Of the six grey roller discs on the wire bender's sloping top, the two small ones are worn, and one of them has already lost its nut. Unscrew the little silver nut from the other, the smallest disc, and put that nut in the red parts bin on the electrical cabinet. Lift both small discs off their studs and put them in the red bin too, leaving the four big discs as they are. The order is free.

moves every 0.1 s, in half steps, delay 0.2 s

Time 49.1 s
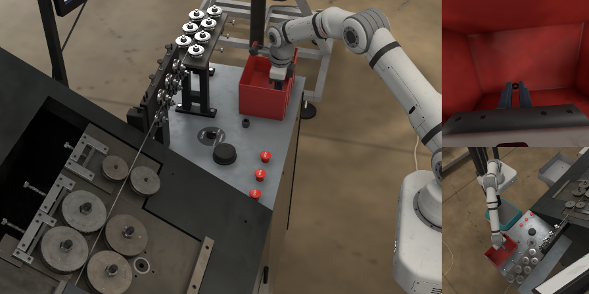C544 R547844659501600500524500597012e590734594

R502504499500500500514
R502500499500500500509
R500500500
hold
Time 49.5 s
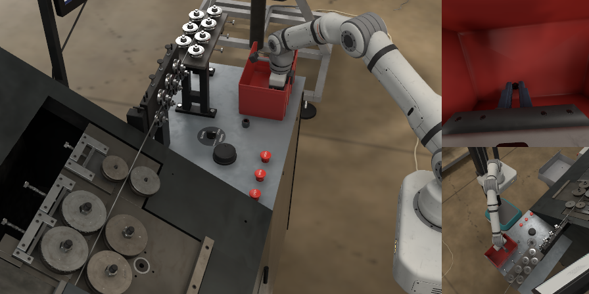C544 R547846659501600500524500597021e589736594

hold
hold
R500474500
R500446500
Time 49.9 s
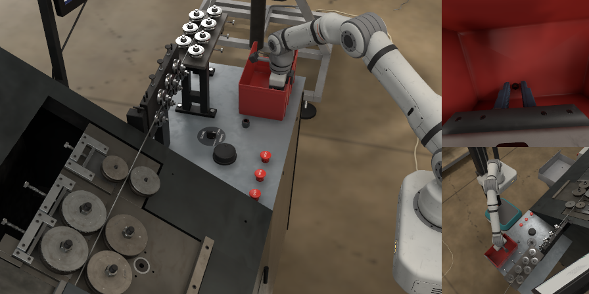C544 R547846659501600500524500597021e589736594

R502414499
R502396499
R500384500
R498384496500500500505
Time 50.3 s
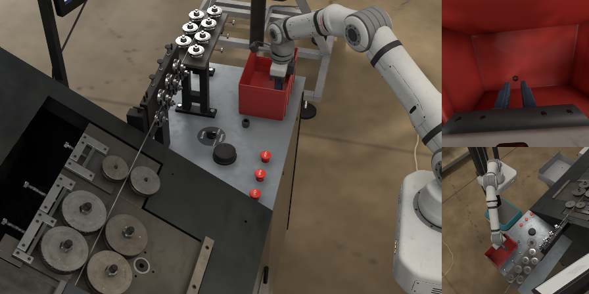C544 R547827659500600500524500597021e592726591

R493386488499500503500
R484392477
R469408457500500504500
R453426435502500506504
